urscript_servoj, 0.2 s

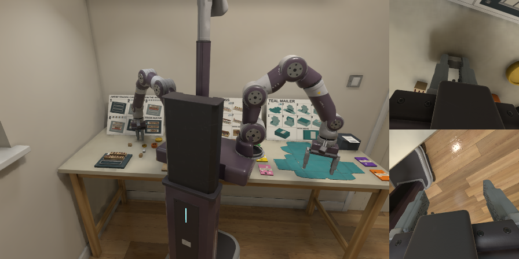R joints 74 -4 41 107 0 37 -75, 141 -476 147, 0 0 -100, 0 -100 0, 94. L joints 69 38 28 84 -1 30 -39, 211 584 23, -1 0 -100, 48 -87 0, 21. Torso joints 680. Base. Camera -788 -321 674, 82 40 -41, 44 -90 1
servoj([1.3000, -0.0750, 0.7211, 1.8609, 0.0069, 0.6378, -1.3067]) # right
rq_move(0) # right
servoj([1.2035, 0.6598, 0.4832, 1.4694, -0.0103, 0.5297, -0.6889]) # left
rq_move(198) # left
set_torso([0.680])
set_base([0.000, 0.000, 0.0000])

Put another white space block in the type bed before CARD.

servoj([1.2035, 0.5773, 0.4547, 1.5044, -0.0091, 0.6057, -0.6903]) # left
rq_move(211) # left
